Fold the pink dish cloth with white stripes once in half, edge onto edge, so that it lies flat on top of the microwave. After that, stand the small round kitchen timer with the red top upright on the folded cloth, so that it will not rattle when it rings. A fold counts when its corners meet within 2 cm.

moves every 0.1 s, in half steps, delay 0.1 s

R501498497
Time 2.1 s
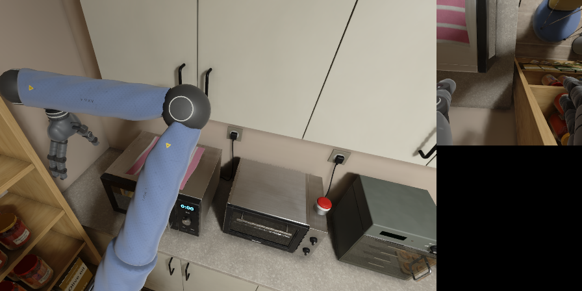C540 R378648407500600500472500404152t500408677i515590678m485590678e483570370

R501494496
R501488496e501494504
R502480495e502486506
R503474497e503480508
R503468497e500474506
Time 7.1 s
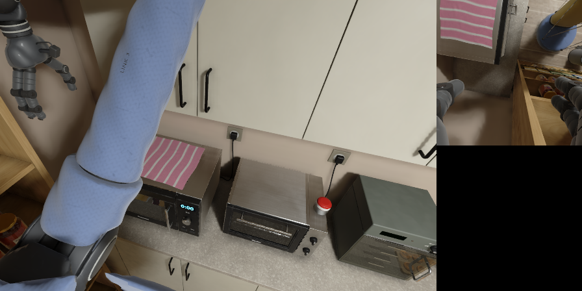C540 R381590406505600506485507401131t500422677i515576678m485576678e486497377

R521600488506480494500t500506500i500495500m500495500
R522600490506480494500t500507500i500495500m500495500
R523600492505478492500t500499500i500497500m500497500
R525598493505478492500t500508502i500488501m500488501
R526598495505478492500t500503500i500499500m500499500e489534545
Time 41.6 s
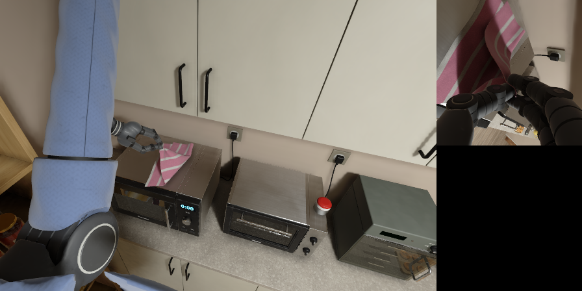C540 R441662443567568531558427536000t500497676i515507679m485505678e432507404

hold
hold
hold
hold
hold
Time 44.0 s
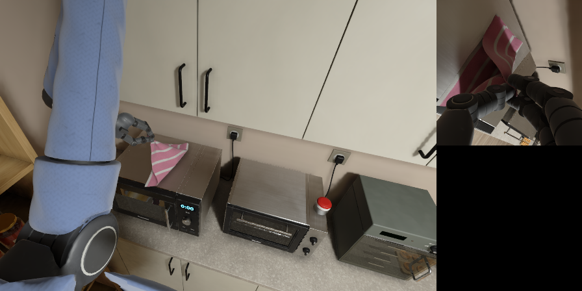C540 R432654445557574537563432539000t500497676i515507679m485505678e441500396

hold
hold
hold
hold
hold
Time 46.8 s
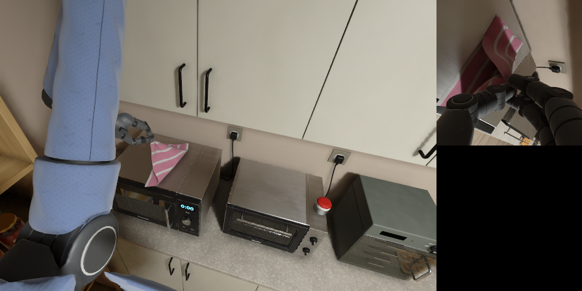C540 R432654445557574537563432539000t500497676i515507679m485505678e441500396

R521520482495498493500
R525532476495496491500
R523538470495494491500e472530534
R517544466495494491500e462536537
R510546462495496491500
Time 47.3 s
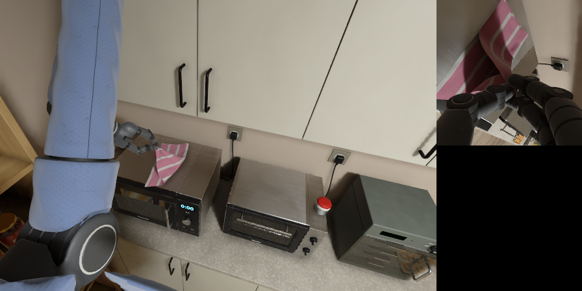C540 R437663440560571536556430544000t500497676i515507679m485503677e436504401

R503548463495496491500
R498548465495496491500
R496548465495498493500
R494550466494498496500
R495548468497498497500
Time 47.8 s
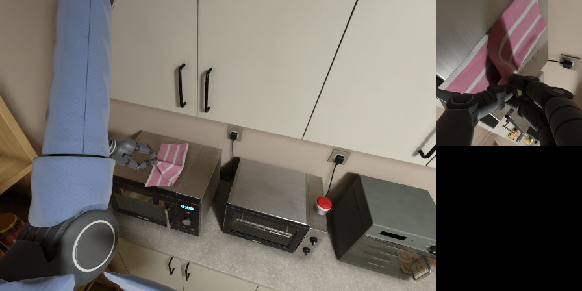C540 R436677431565568535549428549000t500497676i515507679m485503677e422517412

R495544470497498497500
R495536474
R495532481497498499500e469540520
R498526484e474534516
R499518485e485528512
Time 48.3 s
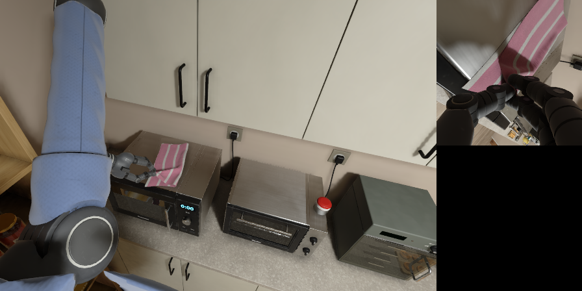C540 R435688425566567534546428552000t500497676i515507679m485503677e411530420

R498508490e498518507
R501500496e506510504
Re506506504
R503496497500500500500
hold
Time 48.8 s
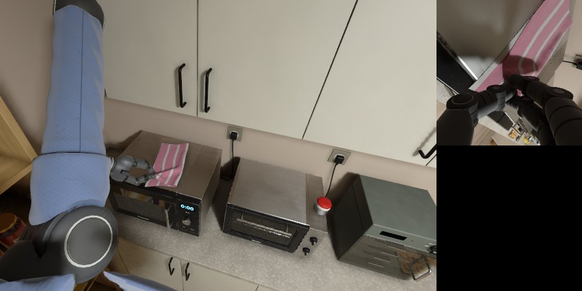C540 R434691424566567534546428552000t500497676i515507679m485503677e409533421

hold
R499498496
R499496496
hold
hold
R501498497
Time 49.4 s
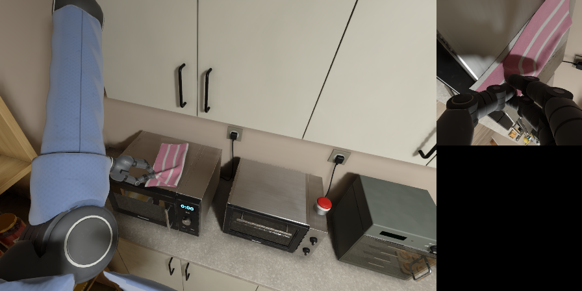C540 R434690424566567534546428552000t500497676i515507679m485503677e408533421

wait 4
Rt500517489i500484491m500489493
Rt500497497i500501496m500506498
Rt500482501i500514499m500516501
Rt500479502i500517500m500518502
Rt500478503i500516501m500516503
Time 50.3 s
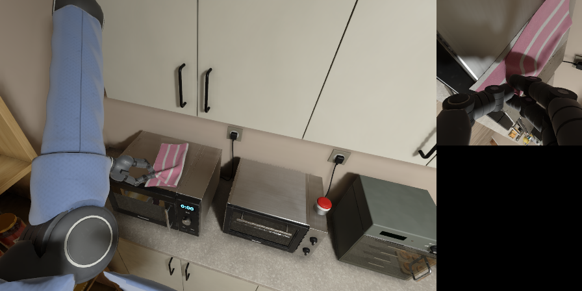C540 R434690424566567534546428552000t500493674i515511677m485508676e408533421

Rt500491501i500507501m500508501
Rt500498500i500501500
Rt500499500i500501500m500503500
R496496489498500501500t500499500m500503500
R489496481495500504500t500499500
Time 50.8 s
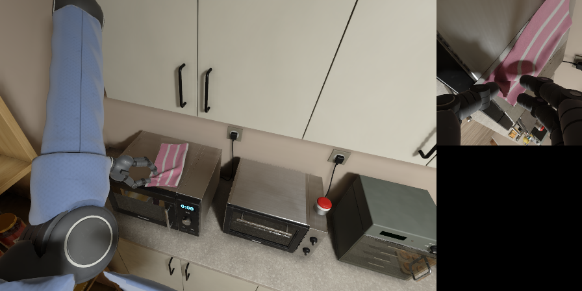C540 R434690424566567534546428552028t500474677i515524678m485523678e408533421

R480494475492500507500
R476490470489502510500
R478480470489506510500
R482468475493510511500
R493460486496514508500
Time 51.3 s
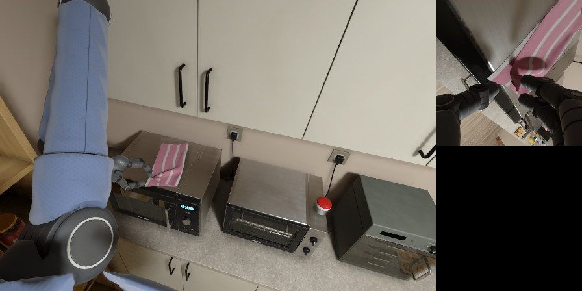C540 R428688418562574528551436557030t500473677i515526678m485526678e416528419

R501458497501516504500
R505462502503516503500
R505468502503514501500
R505480502
hold
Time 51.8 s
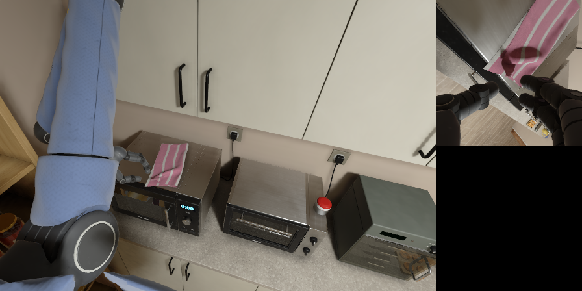C540 R428679417561577520562438549030t500473677i515526678m485526678e427518413

R501498497
R501498496
hold
hold
hold
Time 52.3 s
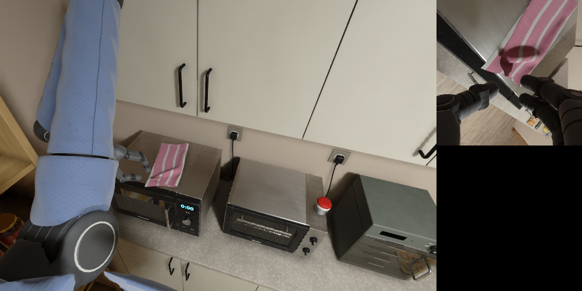C540 R428678417562576519562438548030t500473677i515526678m485526678e427518413

R502498495
hold
hold
R507498502508508499500
R512498509515516501500
R515498512520520501500
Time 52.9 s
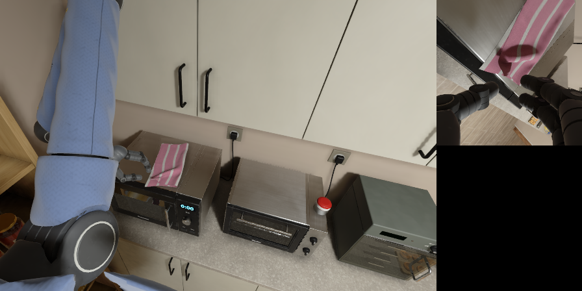C540 R429678418563575520564436543030t500473677i515526678m485526678e427518413

R517498513524522502500e489508506
R518500515527524503500e488510507
R518500515527526503500
R518500515528526501500
R518500515528524501500
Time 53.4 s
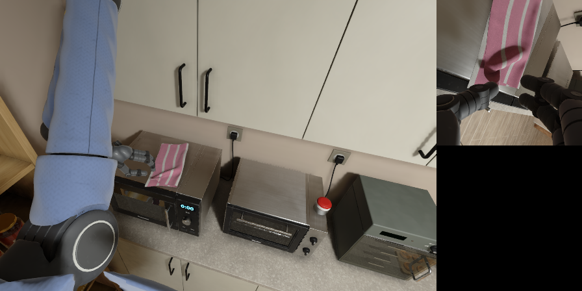C540 R434679422566572522572431512030t500473677i515526678m485526678e425519414

R518500515527522503500
R520500514527522503500
R520502514529524502500
R521502516529524502500
R519502517529522502500e478510504
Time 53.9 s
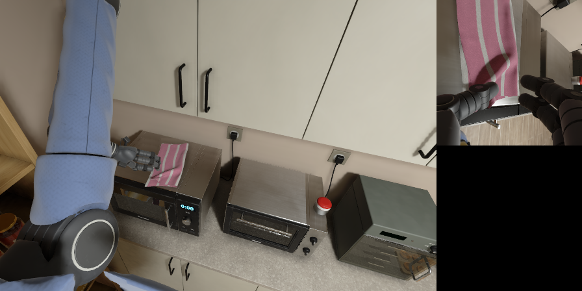C540 R439680428570567525572434477030t500473677i515526678m485526678e423523417

R521502516529522504500e449498489
R521502516529522504500e455502493
R519502517529520504500e479514508
R523506517529520504500
R523508517529522504500
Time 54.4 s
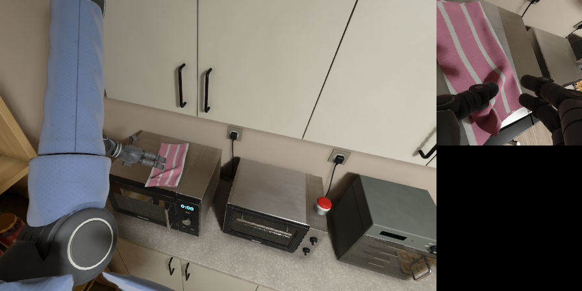C540 R444681433573562528566448446030t500473677i515526678m485526678e414523416

R521508518529520504500
R521508518529520504500
R521510516531520504500
R520512514532518505500
R517514513530518506500e489532517
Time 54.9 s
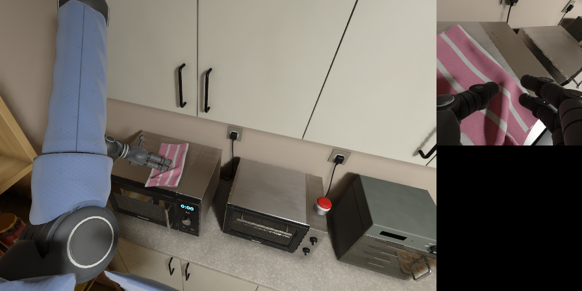C540 R450684439576557530554469421030t500473677i515526678m485526678e413530420

R517516513529518504500e463528509
R512516510527516503500e446524503
R509514507523512504500e461524504
R508512504518510504500
R507510502514508503500
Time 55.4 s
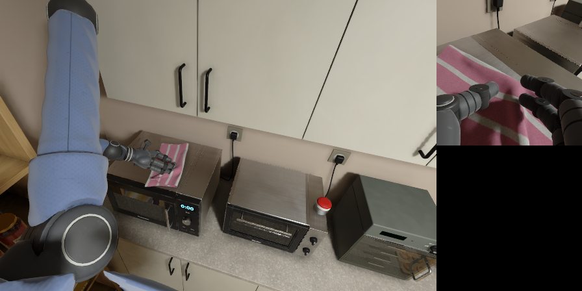C540 R453689443579553532542493409030t500473677i515526678m485526678e404536421

R506504500
hold
hold
hold
hold
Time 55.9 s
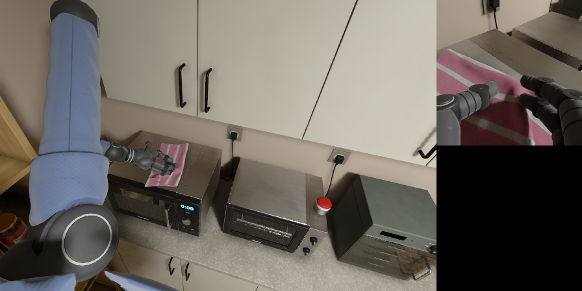C540 R454690444579552532539497408030t500473677i515526678m485526678e403538423

hold
R501500497
R501502497
R501504496
R499506496
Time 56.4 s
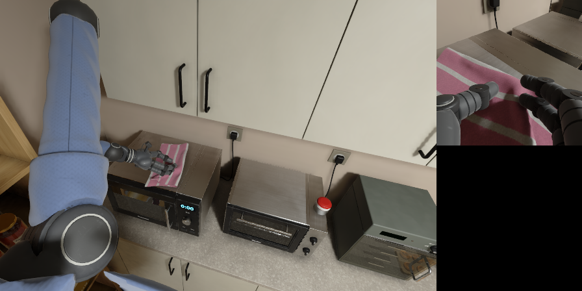C540 R454691444579552532539497408030t500473677i515526678m485526678e403539423

R499506496
R499504496
R501502496
R501500496
hold
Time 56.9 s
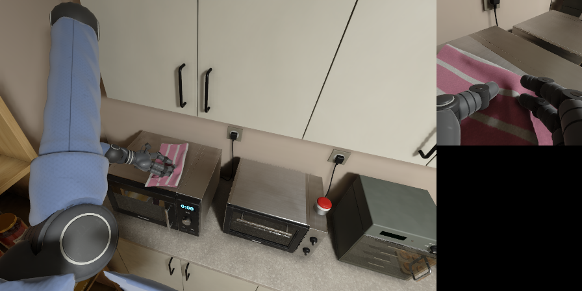C540 R453693443579552532539497408030t500473677i515526678m485526678e402541424

hold
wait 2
R493496492501500502500
R484496485499500504500
R478496480498500507500
R475496479499500509500
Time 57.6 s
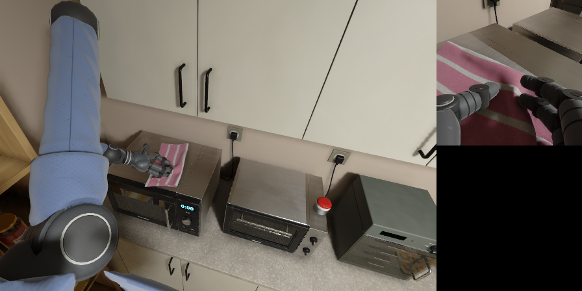C540 R450693442578554532540498408030t500473677i515526678m485526678e402540423

R473494478499500509500
R473494478496500508500
R475496477496500508500
R475498477498500507500
R474498475498500507500e501492497
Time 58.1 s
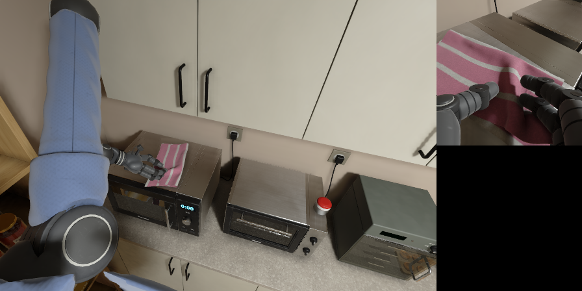C540 R442693436573561531540499408030t500473677i515526678m485526678e405536422

R476496475499500509500e502490495
R477496472499500509500
R477496472496498508500
R478496474496498508500
R478496474497500510500
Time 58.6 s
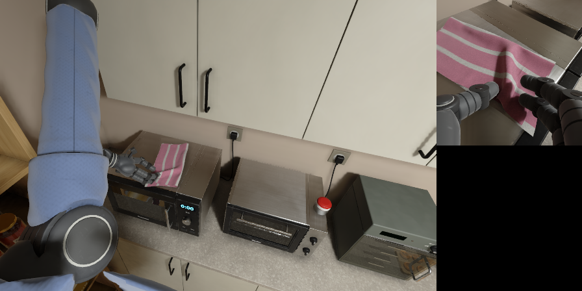C540 R435692430568566531541500409030t500473677i515526678m485526678e405532420

R476498475497500510500
R476498475497500510500
R474496475497500510500
R477492477497500510500
R482482479499500509500
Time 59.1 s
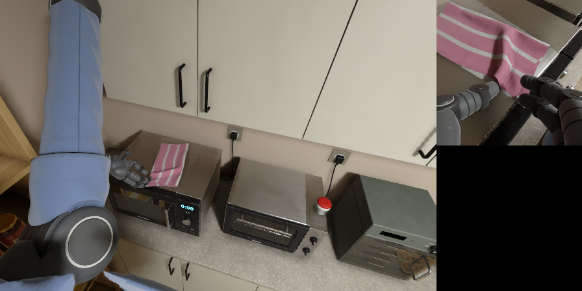C540 R428692424562573529541501409030t500473677i515526678m485526678e409529419

R488474483497500510500
R495468491494502506500
R502466499491504503500
R504468505490504502500e543470484
R506474506490502502500
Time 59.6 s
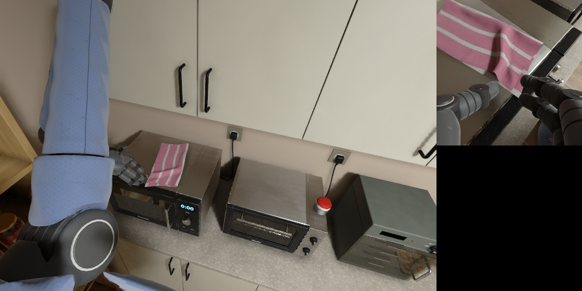C540 R425685422558578524540499408030t500473677i515526678m485526678e419521415

R505484502494502500500
hold
hold
hold
R509498507499506496500t500496500i500504500m500504500
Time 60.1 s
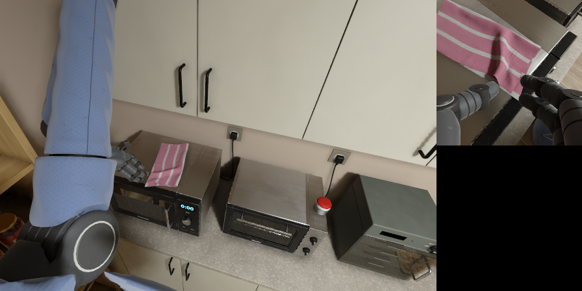C540 R426683423558579520539495408030t500473677i515526678m485526678e424517412

R519500517496514495500t500489500i500511500m500511500
R526504525495518493500
R528508530495520491500
R528514530494522489500
R525520527494520489500
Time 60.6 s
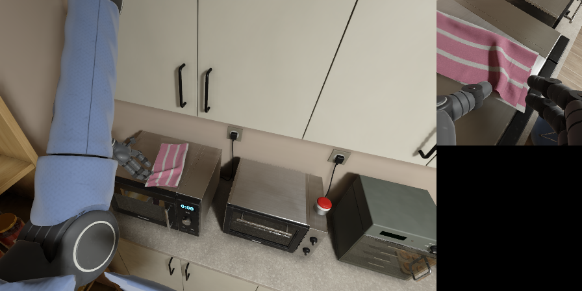C540 R432685429565576508524489404051t500462677i515536678m485536678e425521415

R520526520497516491500
R516526515500512494500
R514524510501508496500
R513516506499504496500
R506508500499502498500
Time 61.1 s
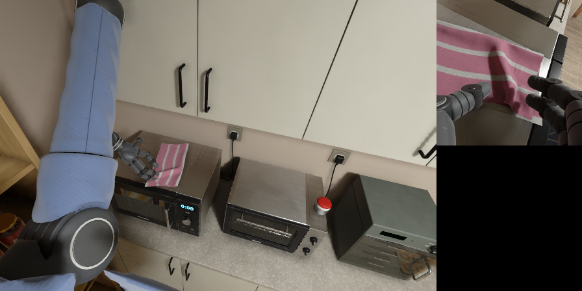C540 R437692434570571497511485402052t500462677i515536678m485537678e422531422

hold
hold
hold
hold
hold
R502498499e491506503
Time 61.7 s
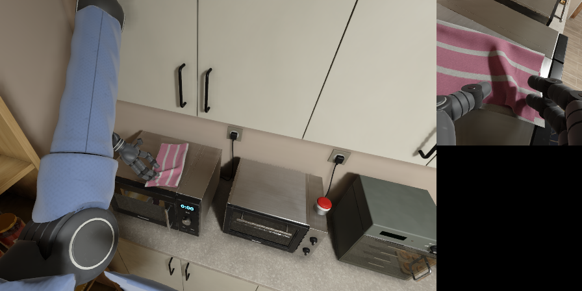C540 R437693435571571496510485402052t500462677i515536678m485537678e422533423

hold
hold
hold
R501498496
R501500497
R501502497
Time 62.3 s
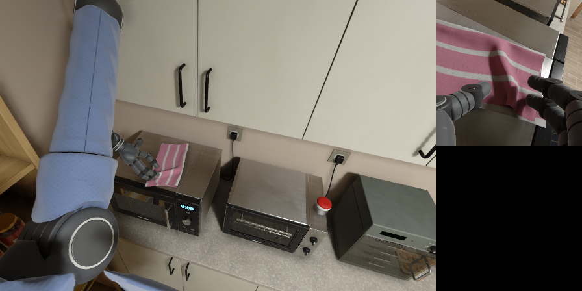C540 R437693435571571496510485402052t500462677i515536678m485537678e421532423

R501504497
hold
R501502496
R502502495
R503504497
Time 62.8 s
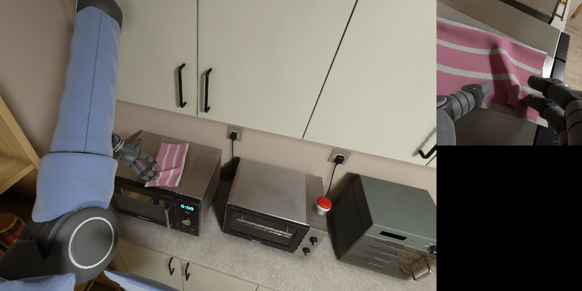C540 R437695435571571496510484402052t500462677i515536678m485537678e421534423

hold
R503496497
hold
hold
hold
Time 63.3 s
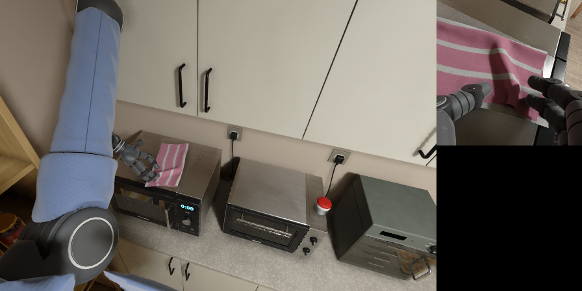C540 R437695435571571496510485402052t500462677i515536678m485537678e421534424

hold
hold
R501498496
R501500497498500501500
R501502497496500499500
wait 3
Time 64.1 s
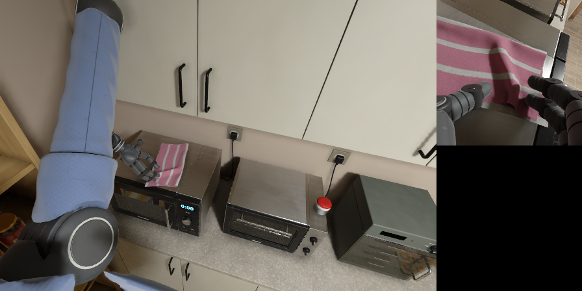C540 R437695435571570495510483402052t500462676i515536678m485537678e420534424

R501500497
hold
Rt500499500
hold
hold
Rt500498501
R502502495503500501500
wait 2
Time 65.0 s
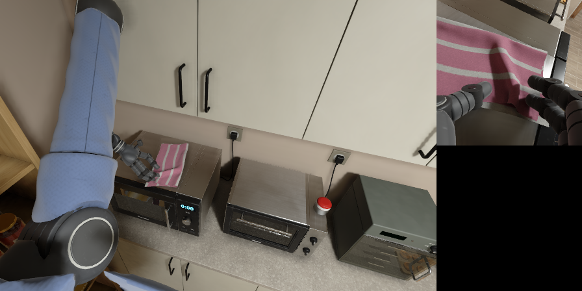C540 R437695435571571496510485402051t500463677i515536678m485537678e420534424

hold
Rt500498500
R503502497
Rt500497500
hold
Rt500497501
hold
R501502497500500500500
R503504497503500501500
R502502495504498501500
Rt500496501
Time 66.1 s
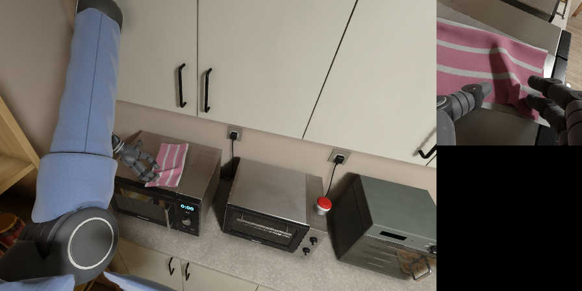C540 R437695435571571498510487401051t500463676i515536678m485537678e420534424

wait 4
Rt500496500i500502500m500503500
R502502495
R502502493501502502500t500493500i500504500m500506500
R502502493
R502502493500502500500t500492501i500504500m500508501
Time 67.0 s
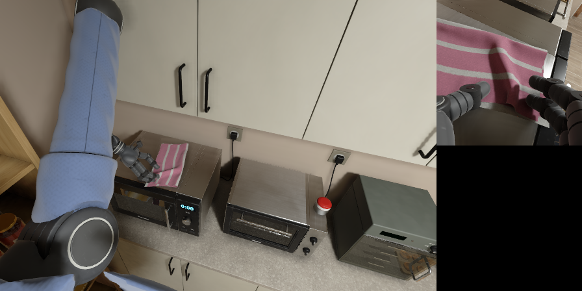C540 R437695434571571499510488401056t500460676i515538678m485538678e421534424

R502502493502502499500t500492501m500507501
R502502493
Rt500494500m500505500
hold
R503502497m500503500
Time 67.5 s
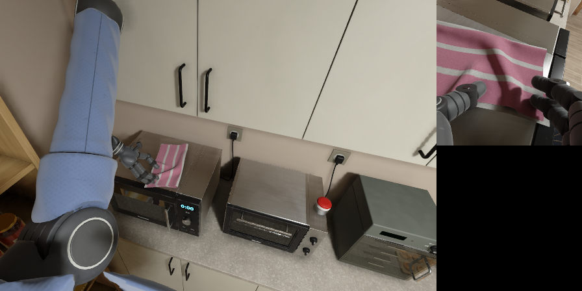C540 R436695433571571499509489401066t500454677i515542678m485544678e420535424

Rt500503500i500497500m500497500
Rt500509499i500493499m500492499
Rt500514498i500490498m500488499
R501496497500500500500t500513498
R501494497t500503500i500499500m500493500
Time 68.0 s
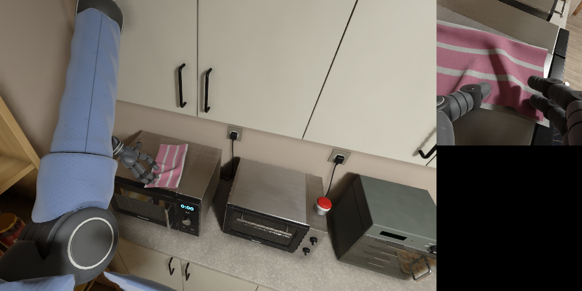C540 R437695433571571498509489401051t500464675i515534677m485541677e420535424

R503490497t500492501i500507501m500503500
R503478497t500488502i500511502m500508501
R502466495501498502500t500492501i500507501m500505501
R504456494503496501500t500493501i500507501m500506501
R509452495504494501500t500495500i500505500m500505500
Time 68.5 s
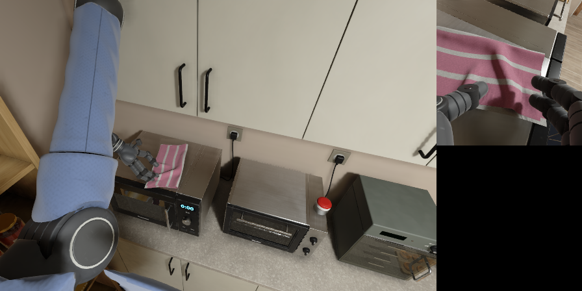C540 R437690433570571499510490401063t500457676i515542678m485542678e422531422

R511452496509492501500t500494500i500506500m500506500
R514460497509492501500m500505500
R515470499508492499500t500496500i500504500m500505500
R513480500506494500500t500497500i500503500m500503500
R508488499
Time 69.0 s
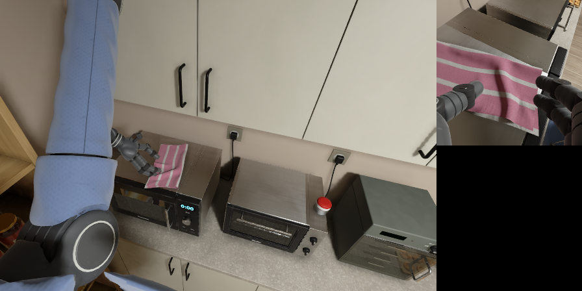C540 R440680433569571510517497402077t500450676i515549678m485549678e425520415

hold
hold
R529498498501496497500t500498500i500502500m500502500e501502502
R561496499502494495500t500494500i500507500m500507500e511500500
R586494496504492494500t500494500i500506500m500506500e524500502
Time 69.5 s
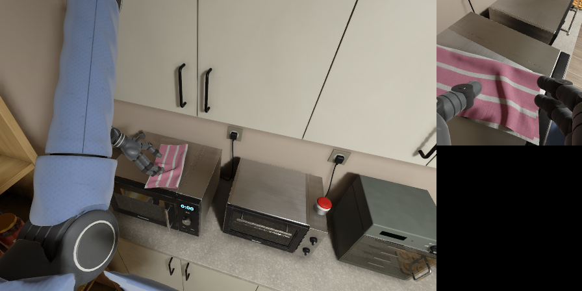C540 R445679434570570512519498402081t500447676i515551678m485551678e426518414

R599496496504490494500e529498502
R606496493505490496500e532498499
R607494491505490496500e535496498
R605494485506490498500e541496496
R603496479506492500500e547494494
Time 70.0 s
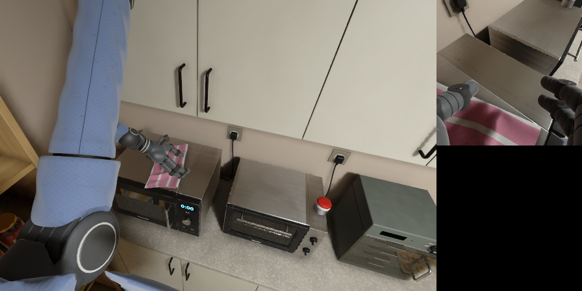C540 R472679434571567521528500404091t500442676i515556678m485556678e435516412

R604496475505492502500e552492490
R604496471506492504500
R604496469506494504500
R603496467506494504500
R601496463505494507500
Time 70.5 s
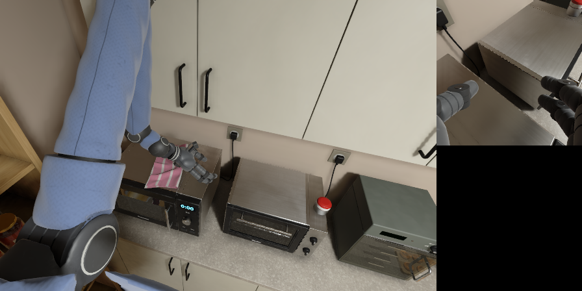C540 R501679427568567529534506406091t500442676i515556678m485556678e450511407

R601498461505496507500
R600500459506498504500
R598502460505498502500
R598502460503498501500
R598502458502498499500
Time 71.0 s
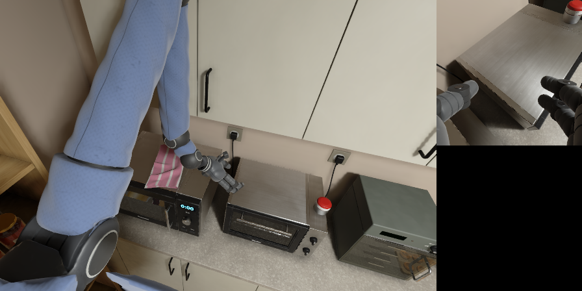C540 R529679417564569535537512408091t500442676i515556678m485556678e471508399

R597504456
R595506457501500497500e557516486
R594508455501500496500e506530528
R593506458500502494500e494540543
R590504461500502494500e523538523
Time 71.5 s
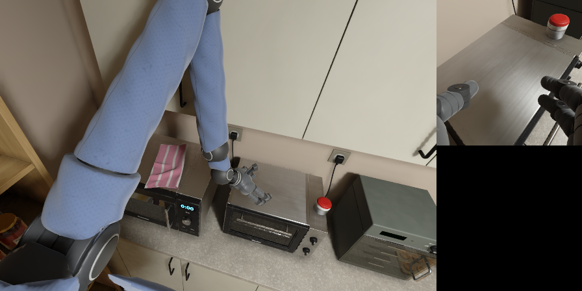C540 R557682406566566536539512409091t500442676i515556678m485556678e486510394

R587504460500504494500e543534508
R583504459497504492500e540532505
R574502464497504492500e531532508
R560500472498506494500e520528514
R546498481497504497500
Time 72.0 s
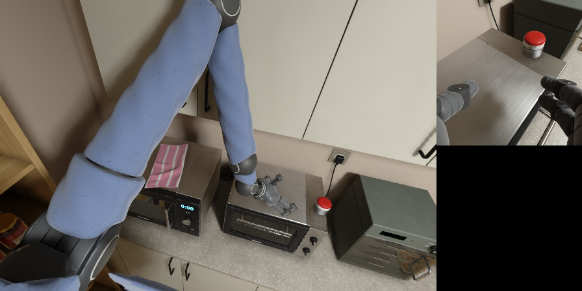C540 R580683396571562533536508407091t500442676i515556678m485556678e496518395

R522498490497502497500
hold
R497496497
hold
R501498497t500501500
